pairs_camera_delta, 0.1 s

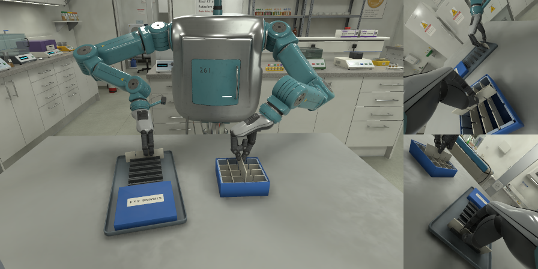R -178 53 827, 3 94 35, 22 33 -92, 11, tips 15 34 124, 21 60 126, 4 60 125. L 113 64 708, -5 91 40, 98 -2 18, 0, tips 15 -40 125, 17 -52 126, 6 -45 65. Base. Camera 438, 0 -91 -42

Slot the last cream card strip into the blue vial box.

R: position x=+0 y=+0 z=+0 grip=+1 index index_x=+0 index_y=+0 index_z=+0 middle middle_x=+0 middle_y=+0 middle_z=+0 | L: position x=-2 y=+2 z=+1 grip=+1 thumb thumb_x=+2 thumb_y=-7 thumb_z=-2 index index_x=+1 index_y=+7 index_z=-2 middle middle_x=+0 middle_y=+0 middle_z=+0 | base forward=+0 left=+0 turn_left=+0.0
